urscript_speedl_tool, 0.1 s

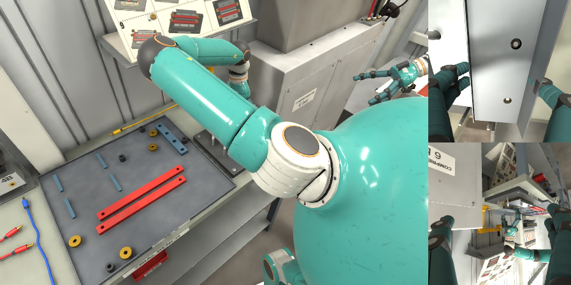R 526 532 728, -83 56 2, -2 0 -100, 126, tips 0 -75 146, 12 74 147, -12 74 147. L 86 611 678, 6 99 -8, -64 10 76, 80, tips 0 49 145, 12 -48 147, -12 -49 147. Base. Camera 683, 0 74 67, 100 0 0

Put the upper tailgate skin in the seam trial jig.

speedl(in_tool([0.000, 0.000, 0.000, 0.00, 0.00, 0.00]), a=5) # right
rq_move(0) # right
set_thumb([0.000, 0.000, 0.000]) # right
set_index([0.000, 0.000, 0.000]) # right
set_middle([0.000, 0.000, 0.000]) # right
speedl(in_tool([-0.002, -0.002, 0.006, 0.05, -0.01, 0.00]), a=5) # left
rq_move(123) # left
set_thumb([0.000, 0.000, 0.000]) # left
set_index([0.000, 0.000, 0.000]) # left
set_middle([0.000, 0.000, 0.000]) # left
set_base([0.000, 0.000, 0.00])
